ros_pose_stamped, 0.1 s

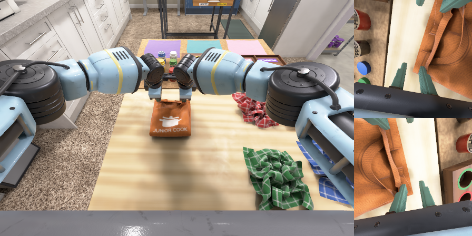R 690 -33 797, 33 0 -94, 94 0 33, 28. L 693 88 798, 33 0 -94, -94 0 -33, 28. Base. Head 0 53. Camera 198 0 1276, 61 0 -80, 0 -100 0
right_pose: {position: {x: 0.6903, y: -0.0335, z: 0.7974}, orientation: {x: 0.697, y: 0.697, z: 0.120, w: 0.120}}
right_gripper: {position: 0.0277}
left_pose: {position: {x: 0.6933, y: 0.0883, z: 0.7977}, orientation: {x: -0.698, y: 0.696, z: -0.118, w: 0.117}}
left_gripper: {position: 0.0278}
base: {forward: 0.0000, left: 0.0000, turn_left: 0.000}
head: {pan: 0.000, tilt: 0.921}

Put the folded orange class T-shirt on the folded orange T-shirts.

right_pose: {position: {x: 0.6937, y: -0.0336, z: 0.7979}, orientation: {x: 0.694, y: 0.695, z: 0.132, w: 0.133}}
left_pose: {position: {x: 0.6961, y: 0.0881, z: 0.7990}, orientation: {x: -0.695, y: 0.694, z: -0.134, w: 0.133}}
